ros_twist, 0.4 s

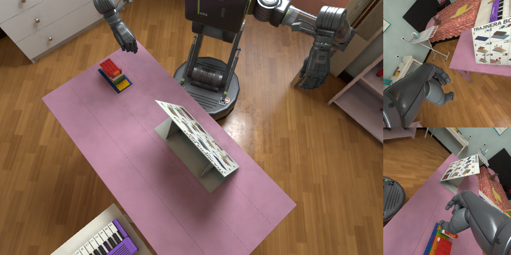R 342 -315 214, 0 0 -100, 50 87 0, 19, tips 15 23 124, 15 70 126, 7 44 74, -10 40 66, -21 39 59. L 389 428 408, 0 0 -100, -97 -25 0, 26, tips 15 -26 124, 21 -67 126, 4 -67 125, -12 -68 122, -28 -70 109. Base. Camera 1014 186 1223, -35 -9 -93, -32 95 3

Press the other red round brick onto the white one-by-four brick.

right_twist: {linear: {x: -0.047, y: 0.035, z: -0.012}, angular: {x: 0.00, y: 0.00, z: 0.00}}
right_gripper: {position: 0.019}
right_thumb: {thumb_x: 0.000, thumb_y: 0.000, thumb_z: 0.000}
right_index: {index_x: 0.000, index_y: 0.000, index_z: 0.000}
right_middle: {middle_x: 0.000, middle_y: 0.000, middle_z: 0.000}
right_ring: {ring_x: 0.000, ring_y: 0.000, ring_z: 0.000}
right_little: {little_x: 0.000, little_y: 0.000, little_z: 0.000}
left_twist: {linear: {x: 0.000, y: 0.000, z: 0.000}, angular: {x: 0.00, y: 0.00, z: 0.00}}
left_gripper: {position: 0.026}
left_thumb: {thumb_x: 0.000, thumb_y: 0.000, thumb_z: 0.000}
left_index: {index_x: 0.000, index_y: 0.000, index_z: 0.000}
left_middle: {middle_x: 0.000, middle_y: 0.000, middle_z: 0.000}
left_ring: {ring_x: 0.000, ring_y: 0.000, ring_z: 0.000}
left_little: {little_x: 0.000, little_y: 0.000, little_z: 0.000}
cmd_vel: {linear: {x: 0.000, y: 0.000}, angular: {z: 0.000}}
